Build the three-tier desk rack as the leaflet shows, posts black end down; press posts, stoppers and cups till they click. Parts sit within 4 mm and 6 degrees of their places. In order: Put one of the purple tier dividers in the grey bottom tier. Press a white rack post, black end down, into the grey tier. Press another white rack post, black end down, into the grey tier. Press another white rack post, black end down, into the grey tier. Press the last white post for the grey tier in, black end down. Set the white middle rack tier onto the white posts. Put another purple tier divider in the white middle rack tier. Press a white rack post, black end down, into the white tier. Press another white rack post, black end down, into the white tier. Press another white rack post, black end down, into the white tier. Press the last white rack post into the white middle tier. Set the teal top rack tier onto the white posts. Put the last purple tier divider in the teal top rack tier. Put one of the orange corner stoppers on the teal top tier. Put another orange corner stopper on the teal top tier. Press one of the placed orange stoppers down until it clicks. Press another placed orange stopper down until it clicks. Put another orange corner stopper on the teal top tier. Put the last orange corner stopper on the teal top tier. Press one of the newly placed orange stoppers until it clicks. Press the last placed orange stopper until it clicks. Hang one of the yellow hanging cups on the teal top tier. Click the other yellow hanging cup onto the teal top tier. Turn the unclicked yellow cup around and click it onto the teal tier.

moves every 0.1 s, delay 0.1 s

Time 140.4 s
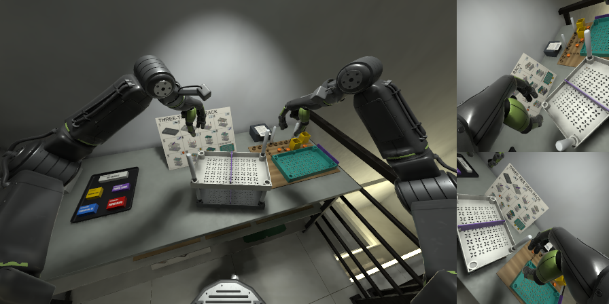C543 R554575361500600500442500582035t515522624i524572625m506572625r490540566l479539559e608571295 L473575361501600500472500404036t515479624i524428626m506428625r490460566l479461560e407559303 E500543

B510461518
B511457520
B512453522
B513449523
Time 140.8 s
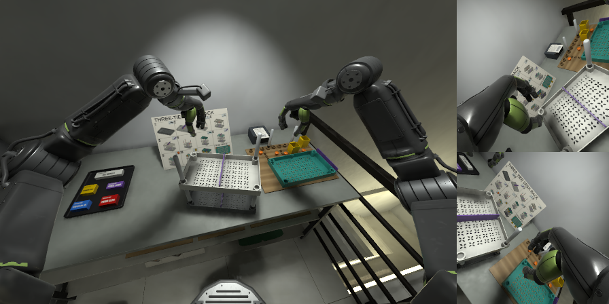C543 R553575361500600500442500582035t515522624i524572625m506572625r490540566l479539559e607571295 L473575361501600500472500404036t515479624i524428626m506428625r490460566l479461560e407559302 E500543

B514446525
B515443527
R501499499 B516440528
B517438528
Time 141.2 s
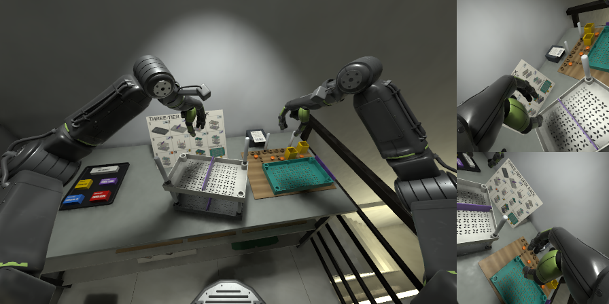C543 R553575362500600500442500582035t515522624i524572625m506572625r490540566l479539559e607571295 L473575361501600500472500404036t515479624i524428626m506428625r490460566l479461560e406559303 E500543

B517437529
B517436530
B517435530
B517436529
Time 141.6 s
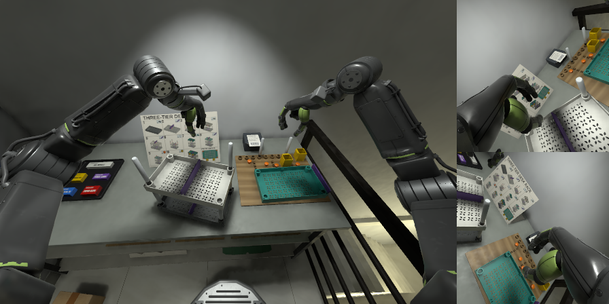C543 R553575361500600500442500582035t515522624i524572625m506572625r490540566l479539559e607571295 L473575361501600500472500404036t515479624i524428626m506428625r490460566l479461560e406559302 E500543

B516437529
B516438529
L498499499 B516439528
B515442527
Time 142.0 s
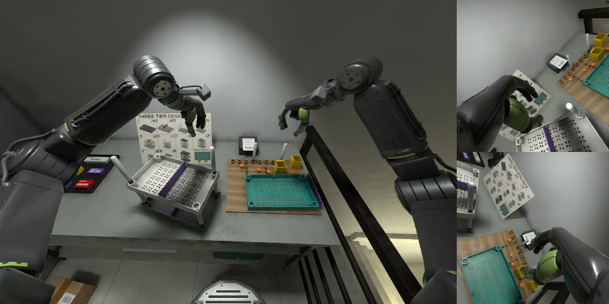C543 R553575361499600500442500582035t515522624i524572625m506572625r490540566l479539559e607571295 L473575361501600500472500404036t515479624i524428626m506428625r490460566l479461560e406559302 E500543

B514445525
B514448524
B513452522
B511457520
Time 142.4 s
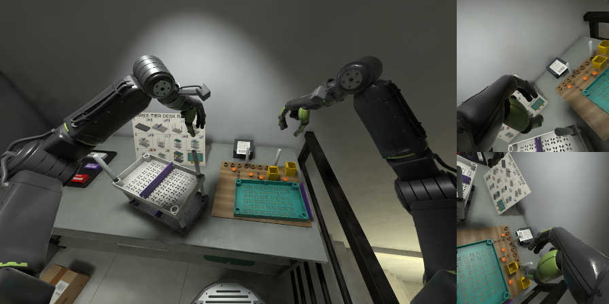C543 R553575361499600500442500582035t515522624i524572625m506572625r490540566l479539559e606571295 L473575361500600500472500404036t515479624i524428626m506428625r490460566l479461560e405559302 E500543

B510461518
B509465516
B507471514
B506476512
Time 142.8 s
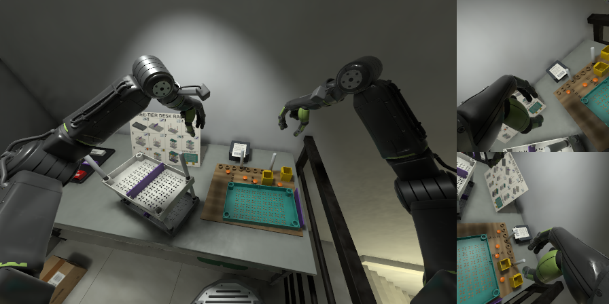C544 R553575361500600499442500582035t515522624i524572625m506572625r490540566l479539559e607571294 L473575361501600500472500404036t515479624i524428626m506428625r490460566l479461560e406559301 E500543

B505482509
B503488506
B501493502
hold
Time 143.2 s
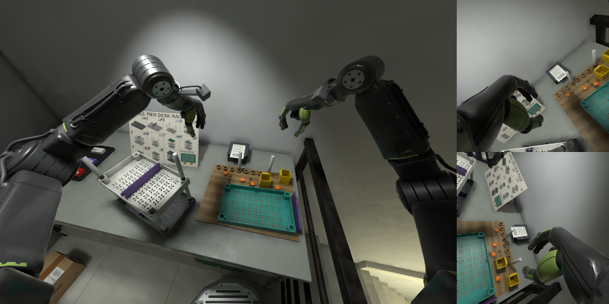C544 R553575360500600500442500582035t515522624i524572625m506572625r490540566l479539559e608571293 L473575360501600500472500404036t515479624i524428626m506428625r490460566l479461560e406559301 E500543

hold
hold
hold
hold
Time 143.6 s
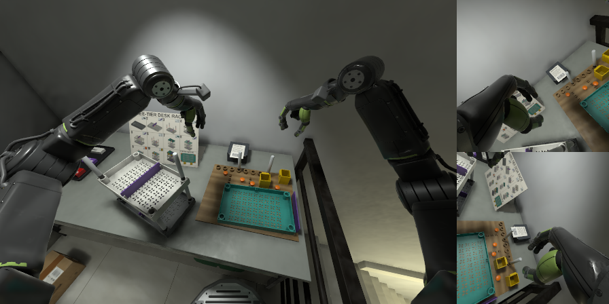C544 R554575360500600500442500582035t515522624i524572625m506572625r490540566l479539559e609571294 L473575360501600500472500404036t515479624i524428626m506428625r490460566l479461560e407559301 E500543

hold
hold
hold
hold
R501504501 L506504502
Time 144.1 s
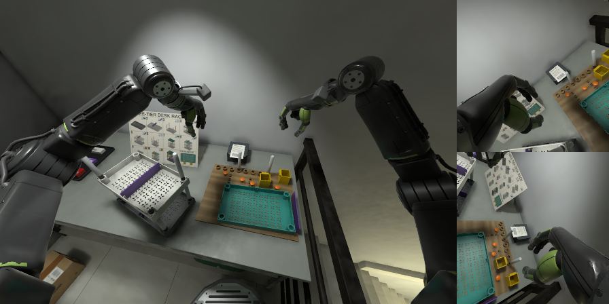C544 R554575360500600500442500582035t515522624i524572625m506572625r490540566l479539559e608571293 L473575360501600500472500404036t515479624i524428626m506428625r490460566l479461560e407559301 E500543

R501510504 L512510507500499500500
R501519509 L520519513
R502526513 L527526517500498500500
R502532516 L532531520
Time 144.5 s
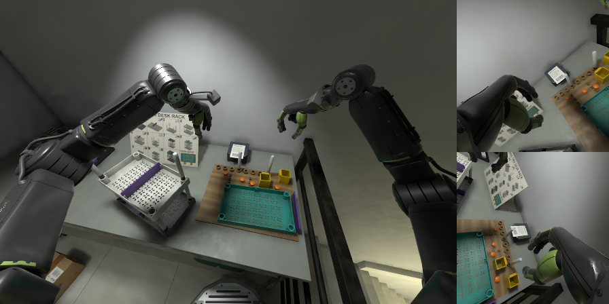C544 R554583365500600499442500582035t515522624i524572625m506572625r490540566l479539559e607574293 L481583366501600500474500403036t515479624i524428626m506428625r490460566l479461560e414562305 E500543

R502534517 L534531522501498500500
R502534516 L535532522501498500500
R501534515 L535532522501497500500
R501534516 L534534522
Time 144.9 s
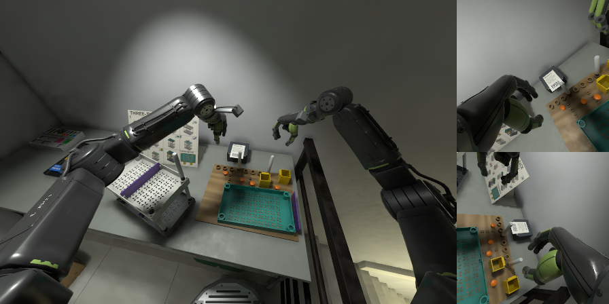C544 R554598372500600499442500582035t515522624i524572625m506572625r490540566l479539559e604580293 L495597376501600499477500403036t515479624i524428626m506428625r490460566l479461560e429568309 E500543

R501534516 L534535522501498500500
R502534517501501500500 L533535522501497500500
R501535516 L531534521
R501533514 L526532518501498500500e543501499
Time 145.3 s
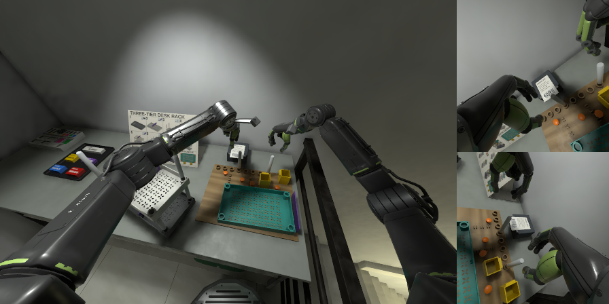C544 R554613380500600499443500582035t515522624i524572625m506572625r490540566l479539559e599585294 L509613387501600499480499402036t515479624i524428626m506428625r490460566l479461560e447572311 E500543

R500529510 L519529514e537497498
R500521505 L511520508e526497498
R501514501 L505513502e516499499
R501506499 L502506499
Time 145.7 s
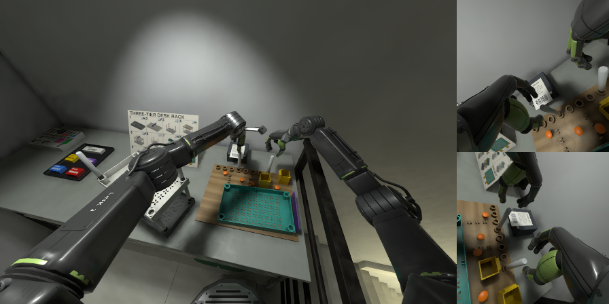C544 R554624384500600500443500582035t515522624i524572625m506572625r490540566l479539559e596588294 L515623391500600500481500402036t515479624i524428626m506428625r490460566l479461560e457571310 E500543

L500501498501499500500
hold
R501499498
hold
hold
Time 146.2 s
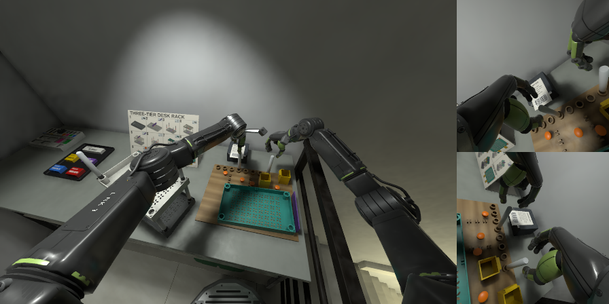C544 R554624384500600500443500582035t515522624i524572625m506572625r490540566l479539559e596588294 L515624391500600500482500402036t515479624i524428626m506428625r490460566l479461560e457571310 E500543

L501499497
R502499498
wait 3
R501504499 L501503497
R501509499 L501509497e507500499
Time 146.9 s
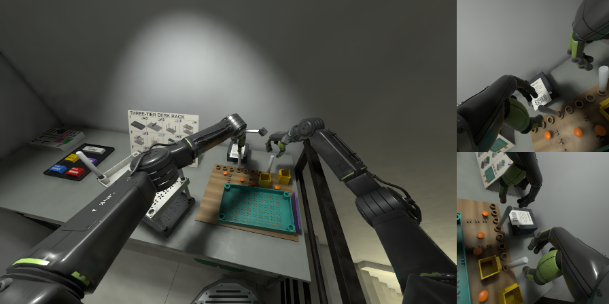C544 R554624384500600500443500582035t515522624i524572625m506572625r490540566l479539559e596589294 L515624391500600500482500402036t515479624i524428626m506428625r490460566l479461560e458571310 E500543

R500515498 L501516498e510501498
R500520498 L501520500e514506496
R500522498 L501522498e514510495
R501520499 L500520496
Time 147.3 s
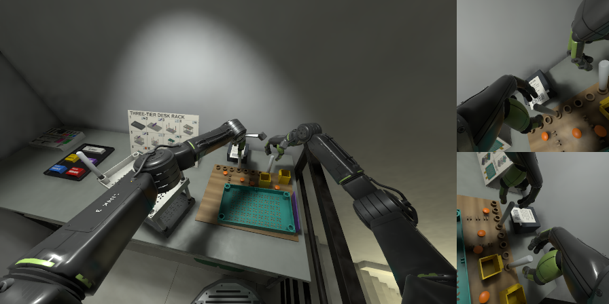C544 R554632384500600500443500582035t515522624i524572625m506572625r490540566l479539559e595592293 L515632392500600500482500402036t515479624i524428626m506428625r490460566l479461560e461573309 E500543

R501514499 L499513497
R501508499 L500508497
R501503499 L501503497
L500500497
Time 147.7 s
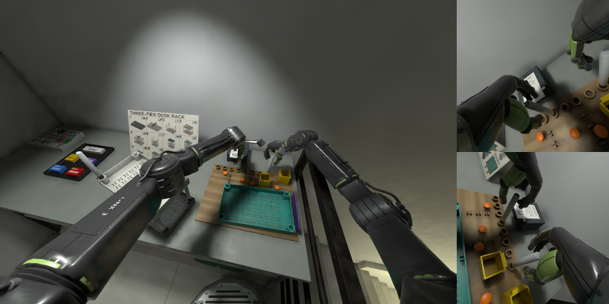C544 R554637384500600500443500582035t515522624i524572625m506572625r490540566l479539559e594593293 L515638392500600500482500402036t515479624i524428626m506428625r490460566l479461560e462576308 E500543

hold
hold
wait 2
L500498496
R500498498
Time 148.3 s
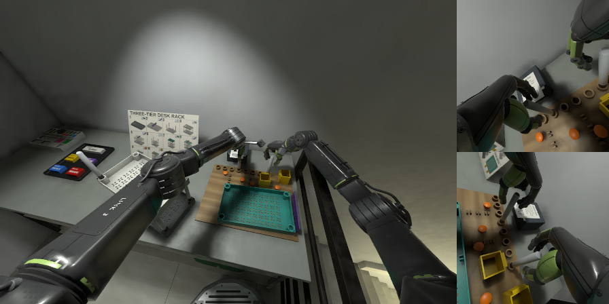C544 R554638384500600500443500582035t515522624i524572625m506572625r490540566l479539559e594593293 L515638392500600500482500402036t515479624i524428626m506428625r490460566l479461560e462576308 E500543

hold
hold
hold
Rt500511500i500490500m500489500 Lt500489501i500513500m500511501
hold
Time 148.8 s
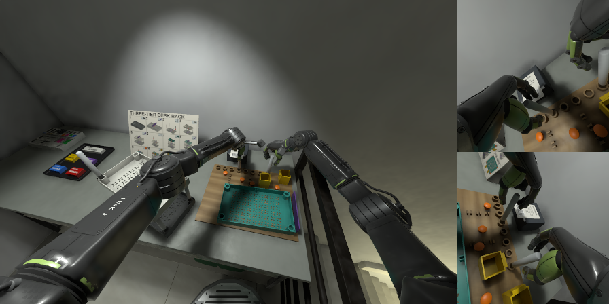C544 R554637384500600500443500582034t515522624i524571625m506572625r490540566l479539559e594593293 L515638391500600500482500402035t515479624i524428626m506428625r490460566l479461560e461576308 E500543

Rt500511500i500489500m500488500 Lt500489500m500512500
Rt500502499i499500500m500499499 Li500505499
Rt501512497i499495499m500495498r500500498l500500499 Lt500495500
Rt502522491i498490496m500490495r500500497l500500497 Lt500492497i499505498m500504498r500500499l500500499
